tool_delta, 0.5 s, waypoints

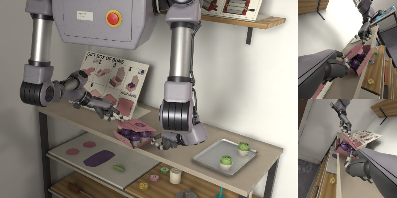R 90 747 1317, -22 95 24, -52 -32 79, 0, tips 32 78 94, 26 110 121, 5 40 64, -11 38 58, -27 36 55. L -146 691 1459, 30 95 5, -94 31 -15, 0, tips 33 -78 95, 26 -110 121, 5 -40 63, -11 -38 58, -27 -36 55. Base. Camera 764, 2 36 93, 100 -4 0

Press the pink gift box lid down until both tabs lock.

R502525506498500500500t500500500i500500500m500500500r500500500l500500500 L500500500t500500501i500500501m500500500r500500500l500500500 B500500500
